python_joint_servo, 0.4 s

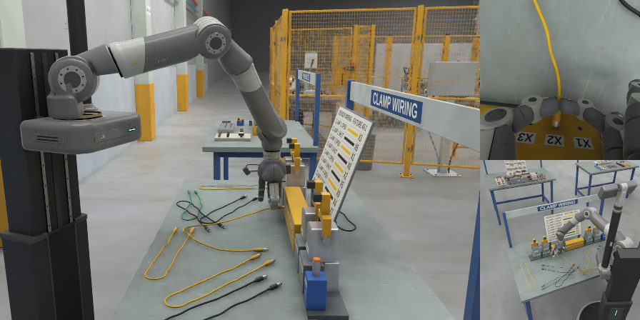R joints -36 68 20 81 -45 42 -55, 469 473 897, 3 1 -100, -44 90 0, 0, tips 0 -13 160, 30 107 171, 0 8 162, -30 95 176. Torso joints 969. Base. Camera 933 -948 1409, -37 90 -22, 92 38 0
arm.servo_j([-0.623, 1.185, 0.358, 1.410, -0.793, 0.736, -0.953])
arm.gripper.move(0.000)
arm.move_thumb(0.000, -0.013, 0.160)
arm.move_index(0.030, 0.107, 0.171)
arm.move_middle(0.000, 0.008, 0.162)
arm.move_ring(-0.030, 0.095, 0.176)
torso.move(0.969)
base.move(0.000, 0.000, 0.000)

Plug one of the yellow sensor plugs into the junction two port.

arm.servo_j([-0.619, 1.193, 0.362, 1.375, -0.795, 0.753, -0.977])
arm.move_thumb(0.000, 0.002, 0.150)
arm.move_index(0.030, 0.108, 0.170)
arm.move_middle(0.000, -0.015, 0.146)
arm.move_ring(-0.030, 0.095, 0.177)
